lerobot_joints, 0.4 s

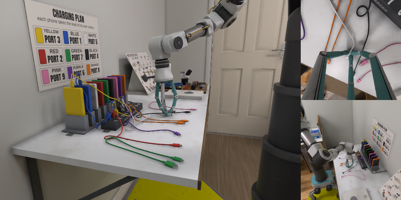R joints 35 51 -77 108 53 -75 144, 398 -242 11, -10 0 -99, 7 -100 0, 0, tips 0 -12 198, 4 2 198, -3 2 199. Torso joints 520. Base. Camera 214 562 286, 30 -92 -25, -95 -30 -2
{"j1.pos": 34.8, "j2.pos": 51.0, "j3.pos": -76.5, "j4.pos": 107.8, "j5.pos": 52.6, "j6.pos": -75.3, "j7.pos": 144.2, "grip.pos": 0, "thumb_x.pos": 0.0, "thumb_y.pos": -11.8, "thumb_z.pos": 197.5, "index_x.pos": 3.8, "index_y.pos": 1.7, "index_z.pos": 198.4, "middle_x.pos": -2.8, "middle_y.pos": 1.8, "middle_z.pos": 198.9, "t1.pos": 519.6, "forward.pos": 0.0, "left.pos": 0.0, "turn_left.pos": 0.0}

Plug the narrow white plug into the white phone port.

{"j1.pos": 35.2, "j2.pos": 51.7, "j3.pos": -76.0, "j4.pos": 109.3, "j5.pos": 53.2, "j6.pos": -76.3, "j7.pos": 144.6, "grip.pos": 31, "thumb_x.pos": 0.0, "thumb_y.pos": 18.3, "thumb_z.pos": 184.3, "index_x.pos": -35.0, "index_y.pos": -20.2, "index_z.pos": 173.4, "middle_x.pos": 36.9, "middle_y.pos": -21.4, "middle_z.pos": 172.8, "t1.pos": 519.6, "forward.pos": -0.1, "left.pos": 0.0, "turn_left.pos": 0.0}
